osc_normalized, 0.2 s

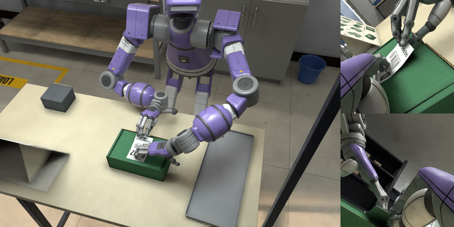R 499 -52 906, 89 -7 -45, 45 -4 89, 2, tips 15 36 125, 21 51 126, 4 55 125, -12 49 122. L 571 27 867, 3 -10 -100, 3 100 -9, 96, tips 15 36 107, 21 -130 107, 4 -132 108, -12 -131 105. Base. Camera 1225 286 1916, -64 -20 -74, -28 96 -2

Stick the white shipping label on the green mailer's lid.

[-0.026, -0.002, -0.001, 0.000, 0.000, 0.000, 0.72, 0.000, -0.023, 0.000, -0.001, 0.043, 0.008, 0.000, 0.029, -0.001, -0.001, 0.041, 0.000, 0.000, 0.000, 0.000, 0.000, 0.000, 0.000, -0.99, 0.000, 0.000, 0.000, 0.000, 0.000, 0.000, 0.000, 0.008, 0.003, 0.000, 0.000, 0.000, 0.000, 0.000, 0.000]
